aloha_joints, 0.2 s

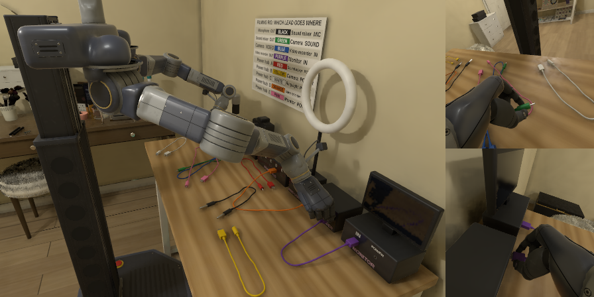R joints 42 77 -112 68 -139 73 -38, 610 -379 47, 38 1 -93, 3 -100 0, 4, tips 12 34 123, 16 60 125, 7 45 63, -10 43 56, -22 42 51. L joints 44 81 -113 62 121 -97 -109, 396 292 68, -26 22 -94, 64 77 0, 0, tips 16 -36 124, 16 -58 125, 6 -45 62, -10 -42 56, -22 -42 51. Torso joints 578. Base. Camera 132 -900 567, 27 87 -43, 96 -29 0
[0.773, 1.418, -1.964, 1.080, 2.103, -1.697, -1.895, 0.00, 0.016, -0.036, 0.124, 0.016, -0.058, 0.125, 0.006, -0.045, 0.062, -0.010, -0.042, 0.056, -0.022, -0.042, 0.051, 0.731, 1.346, -1.956, 1.186, -2.430, 1.268, -0.655, 0.04, 0.012, 0.034, 0.123, 0.016, 0.060, 0.125, 0.007, 0.045, 0.063, -0.010, 0.043, 0.056, -0.022, 0.042, 0.051, 0.578, 0.000, 0.000, 0.000]

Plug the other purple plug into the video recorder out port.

[0.770, 1.417, -1.963, 1.074, 2.104, -1.699, -1.898, 0.00, 0.019, -0.058, 0.115, 0.020, -0.037, 0.116, 0.006, -0.045, 0.062, -0.010, -0.043, 0.056, -0.021, -0.042, 0.052, 0.694, 1.337, -1.944, 1.148, -2.424, 1.290, -0.632, 0.00, 0.024, 0.070, 0.104, 0.024, 0.024, 0.104, 0.007, 0.045, 0.063, -0.010, 0.042, 0.056, -0.021, 0.041, 0.052, 0.578, 0.000, 0.000, 0.000]
